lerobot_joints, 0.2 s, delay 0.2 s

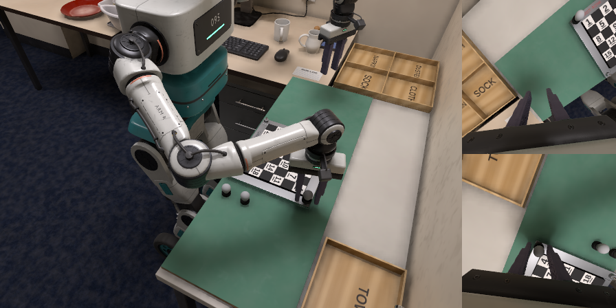R joints 67 32 -68 84 -110 96 122, 522 -183 53, 0 1 -100, -97 -25 0, 41. L joints 80 66 -74 110 -91 98 14, 424 326 147, 0 0 -100, -49 -87 0, 40. Torso joints 359. Base. Camera 586 -760 788, -32 62 -72, 89 45 -1
{"right_j1.pos": 66.7, "right_j2.pos": 32.1, "right_j3.pos": -67.7, "right_j4.pos": 83.8, "right_j5.pos": -110.1, "right_j6.pos": 96.3, "right_j7.pos": 122.2, "right_grip.pos": 32, "left_j1.pos": 80.3, "left_j2.pos": 65.7, "left_j3.pos": -74.1, "left_j4.pos": 109.8, "left_j5.pos": -91.5, "left_j6.pos": 98.0, "left_j7.pos": 13.9, "left_grip.pos": 31, "t1.pos": 359.1, "forward.pos": 0.0, "left.pos": 0.0, "turn_left.pos": 0.0}

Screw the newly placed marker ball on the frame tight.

{"right_j1.pos": 68.6, "right_j2.pos": 32.4, "right_j3.pos": -70.2, "right_j4.pos": 83.2, "right_j5.pos": -108.3, "right_j6.pos": 95.2, "right_j7.pos": 94.2, "right_grip.pos": 32, "left_j1.pos": 80.3, "left_j2.pos": 65.7, "left_j3.pos": -74.1, "left_j4.pos": 109.8, "left_j5.pos": -91.5, "left_j6.pos": 98.0, "left_j7.pos": 13.9, "left_grip.pos": 31, "t1.pos": 359.1, "forward.pos": -0.1, "left.pos": 0.0, "turn_left.pos": 0.0}
